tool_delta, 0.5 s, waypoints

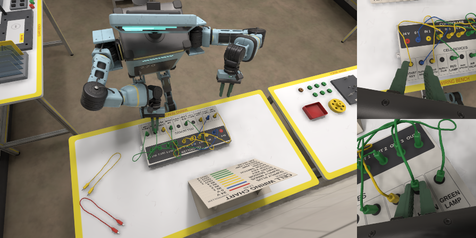R -67 974 446, 4 72 -69, -100 -1 -6, 12. L 288 774 557, -2 90 -43, -100 0 3, 28. Base. Camera 1056, 6 88 46, 100 -7 0

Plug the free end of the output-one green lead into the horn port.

R495500507500500500488 L500500500 B500500500
